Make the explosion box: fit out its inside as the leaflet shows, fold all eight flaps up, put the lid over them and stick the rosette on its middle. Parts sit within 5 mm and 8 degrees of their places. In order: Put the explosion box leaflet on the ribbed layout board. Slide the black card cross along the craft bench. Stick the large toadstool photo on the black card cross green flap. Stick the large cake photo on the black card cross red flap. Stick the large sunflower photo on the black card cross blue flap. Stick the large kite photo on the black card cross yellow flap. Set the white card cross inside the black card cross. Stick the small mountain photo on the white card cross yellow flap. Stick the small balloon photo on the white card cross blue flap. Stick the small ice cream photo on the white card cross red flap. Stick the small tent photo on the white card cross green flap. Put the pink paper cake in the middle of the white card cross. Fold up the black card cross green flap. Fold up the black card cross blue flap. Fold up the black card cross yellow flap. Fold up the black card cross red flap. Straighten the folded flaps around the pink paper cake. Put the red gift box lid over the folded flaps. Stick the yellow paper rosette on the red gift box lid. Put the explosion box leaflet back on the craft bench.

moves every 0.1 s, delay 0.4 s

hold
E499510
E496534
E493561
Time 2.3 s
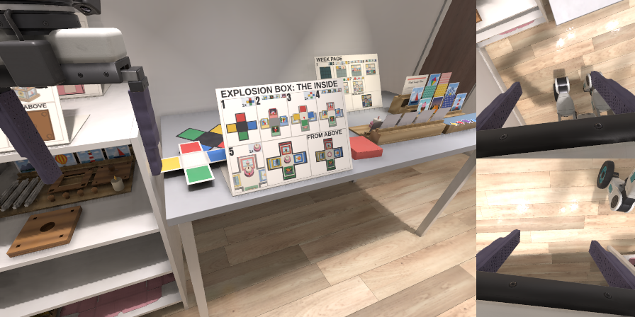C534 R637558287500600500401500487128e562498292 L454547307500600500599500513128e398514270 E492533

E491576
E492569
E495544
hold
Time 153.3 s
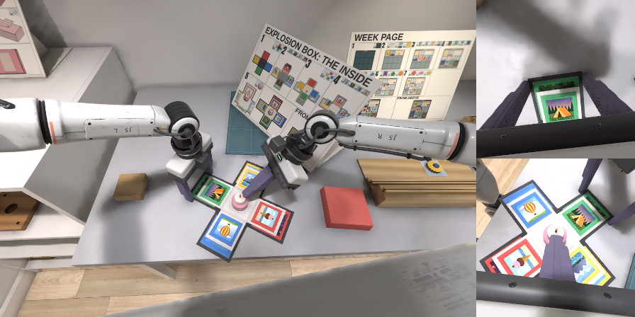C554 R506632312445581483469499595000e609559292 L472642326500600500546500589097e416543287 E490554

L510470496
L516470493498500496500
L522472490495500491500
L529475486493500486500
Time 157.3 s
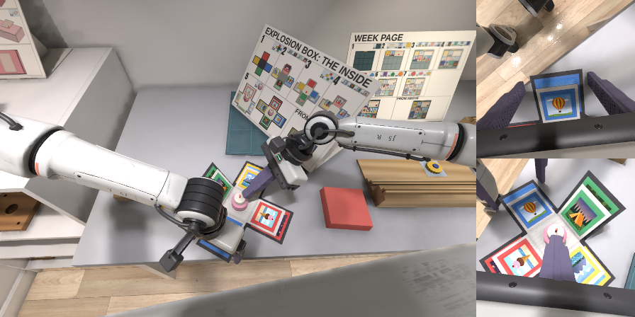C554 R506633312445581483469499595000e609559291 L487642280500600500411500545114e419543288 E490554

hold
hold
hold
hold
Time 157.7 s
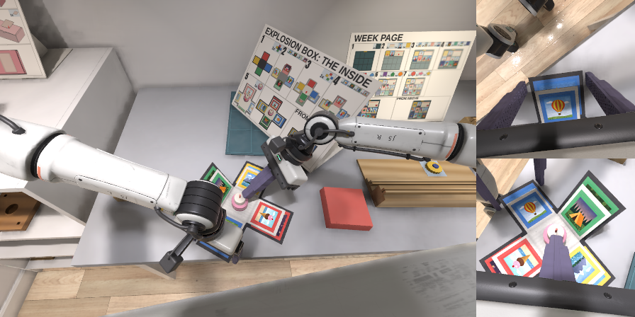C554 R506633312445581483469499595000e609560291 L486643281500600500411500545098e418544287 E490554

L500497501
L500492501
L501486502
L501481503e501486501
L503475507e501481501
L505471511501501500500
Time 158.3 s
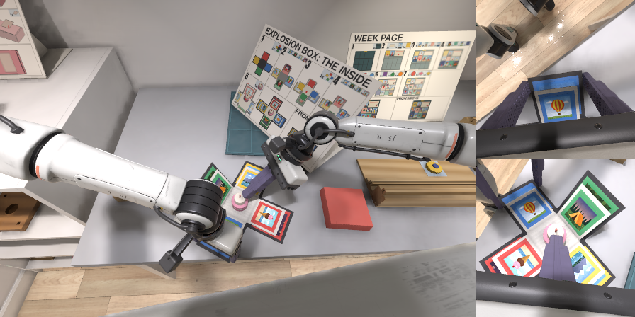C554 R506633312445581483469499595000e609559291 L486642280500600500411501545097e418543287 E490554

L509470517505501498500
L512472522509500496500
L515476528513500494500
L517481533515500492500
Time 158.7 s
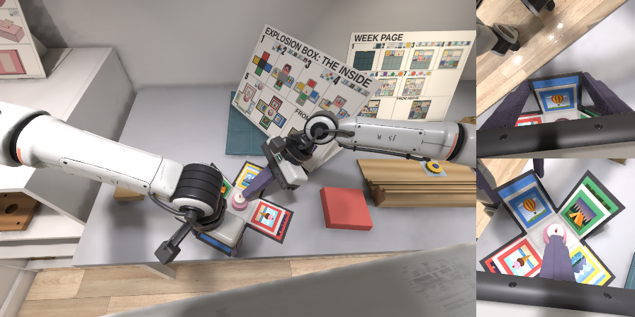C554 R506633312445581483469499595000e609559291 L487632283501600500411501545097e418538288 E490554

L518488535516500492500
L518495534515500492500
L516502530513500493500e501506501
L513507524511500493500e502509501
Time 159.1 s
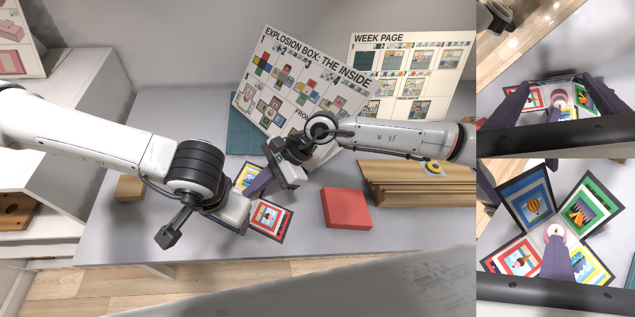C554 R506633312445581483469499595000e609559292 L493621293507599515411500545097e417531288 E490554

L509509517508500495500
L506509511505500497515
L503508505502500498500
hold
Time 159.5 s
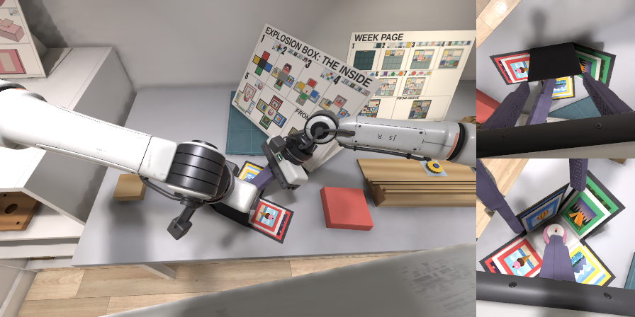C554 R506632312445581483469499595000e609559292 L500618307518592535411500546097e417530288 E490554

hold
L499500500
L500497498501504500500
R502505500 L500494496501508499460
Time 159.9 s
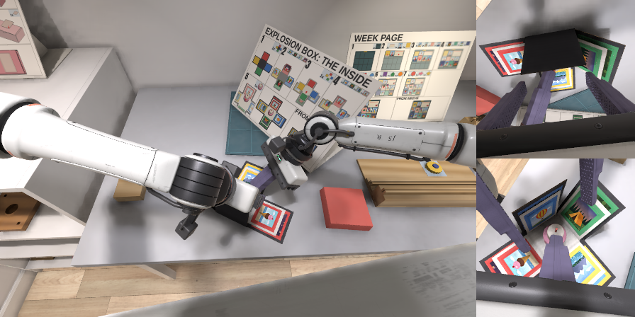C554 R506633312445581483469499595000e609559291 L502621311522588541411501546113e417534288 E490554

R504498500 L499491495501512499460
R507489501500499498500 L498490495501515498460
R508475502501496496500 L497495497502517498460
R511469503502491493500 L494502500502516498460
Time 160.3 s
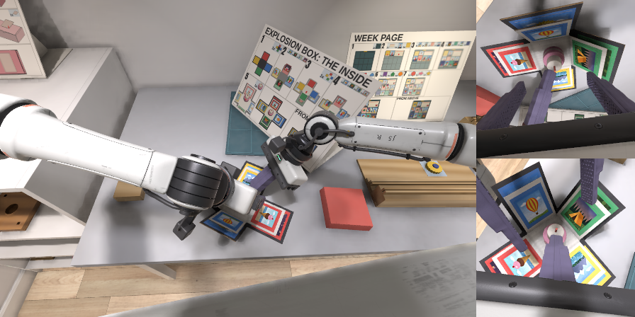C554 R506633312445581483469499595000e609559291 L502620310524588541413500550112e417534287 E490554

R512471507505485489500 L492505501501516498460e483493490
R511478513507479485540e476479525 L492506501501516498460e483491490
R510489522509476484540 L492505501501516498460e486491491
R508499529511476484540 L492505501501516498473e491490493
